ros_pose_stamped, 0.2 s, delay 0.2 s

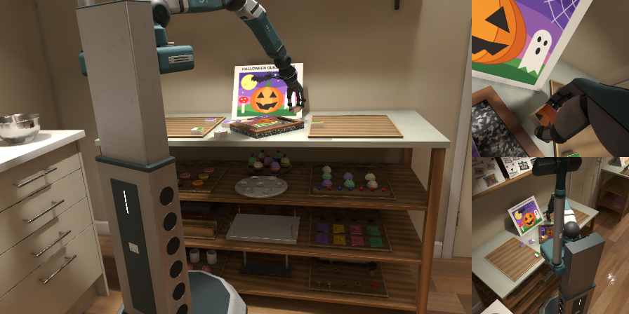R 712 -182 81, -13 -1 -99, 97 -22 -12, 40, tips 15 19 124, 21 73 125, 4 75 125. Base. Camera -831 -954 402, 77 56 -31, 57 -82 -6
pose: {position: {x: 0.7124, y: -0.1823, z: 0.0811}, orientation: {x: -0.779, y: -0.624, z: 0.055, w: 0.034}}
gripper: {position: 0.0404}
thumb: {thumb_x: 0.0153, thumb_y: 0.0186, thumb_z: 0.1243}
index: {index_x: 0.0211, index_y: 0.0731, index_z: 0.1253}
middle: {middle_x: 0.0043, middle_y: 0.0748, middle_z: 0.1251}
base: {forward: 0.0000, left: 0.0000, turn_left: 0.000}

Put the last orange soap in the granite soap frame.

pose: {position: {x: 0.6116, y: -0.1596, z: 0.0836}, orientation: {x: -0.788, y: -0.612, z: 0.049, w: 0.036}}
gripper: {position: 0.0256}
thumb: {thumb_x: 0.0160, thumb_y: 0.0256, thumb_z: 0.1235}
index: {index_x: 0.0210, index_y: 0.0685, index_z: 0.1245}
middle: {middle_x: 0.0043, middle_y: 0.0712, middle_z: 0.1242}
